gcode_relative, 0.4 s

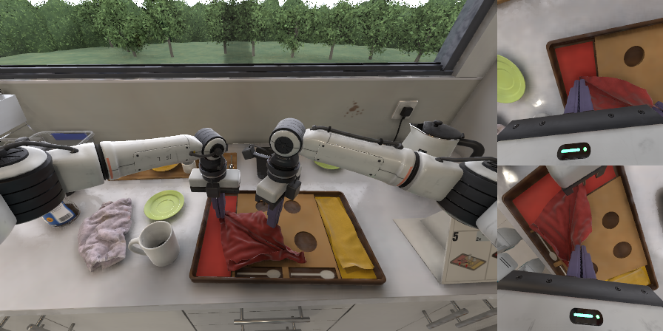R 470 -88 80, -4 4 -100, 76 -65 -5, 2. L 543 63 30, 1 -1 -100, -10 -100 1, 2. Base. Head -3 39. Camera 156 -5 533, 78 -4 -63, -5 -100 0

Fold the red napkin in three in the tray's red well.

T1 G91 G1 X-23.3 Y19.3 Z2.5 A4.1 B5.3 C0.2 S1.3
T2 G91 G1 X0.0 Y0.0 Z0.0 A0.0 B0.0 C0.0 S0.0
